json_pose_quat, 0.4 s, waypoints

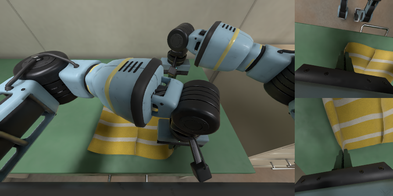R 591 -107 880, 0 1 -100, 9 100 1, 3. L 314 -80 881, -1 1 -100, 8 100 1, 3. Base. Head 0 51. Camera 209 0 1245, 63 0 -78, 0 -100 0
{"right": {"position": [0.591, -0.107, 0.880], "rotation": [0.002, -0.044, -0.999, -0.005], "gripper": 0.003}, "left": {"position": [0.314, -0.080, 0.881], "rotation": [0.005, -0.041, -0.999, -0.006], "gripper": 0.003}, "base": [0.000, 0.000, 0.000], "head": [0.001, 0.889]}

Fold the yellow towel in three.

{"right": {"position": [0.594, -0.088, 0.908], "rotation": [0.006, -0.045, -0.999, 0.006], "gripper": 0.006}, "left": {"position": [0.316, -0.061, 0.908], "rotation": [0.006, -0.041, -0.999, 0.004], "gripper": 0.000}}
